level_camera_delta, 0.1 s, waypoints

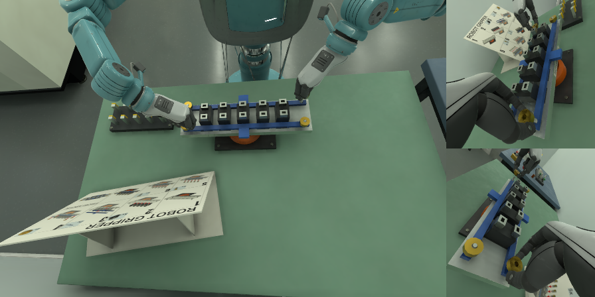R -186 557 296, 1 100 -2, 96 -1 -28, 12, tips 15 27 124, 15 65 125, 7 44 66. L 157 540 364, 0 100 1, 72 -1 69, 11, tips 15 -27 124, 15 -62 126, 7 -45 63. Base. Camera 678, -12 92 36, 99 13 0

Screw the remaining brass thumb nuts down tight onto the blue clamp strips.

R500499500501501501488t500504499i500496499m500500500 L499501499500501500489t501490498i502510497m500500500 B500500500
